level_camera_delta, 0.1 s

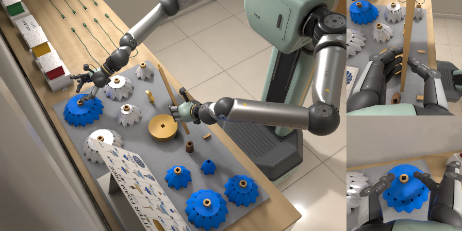R -452 1124 981, -77 50 -39, -45 0 89, 41, tips 0 -31 145, 23 95 135, 0 29 146, -23 98 133. L -33 1077 849, -48 63 60, 80 5 59, 6, tips 0 14 144, 23 -9 147, 0 -9 146, -23 -9 146. Base. Camera 1236, -4 80 60, 100 5 0

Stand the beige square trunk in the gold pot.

R500500500500500500501t500500500i500504496m500500500r500505495 L486490498516499510494t500479489i500511495m500511495r500512495 B500500500
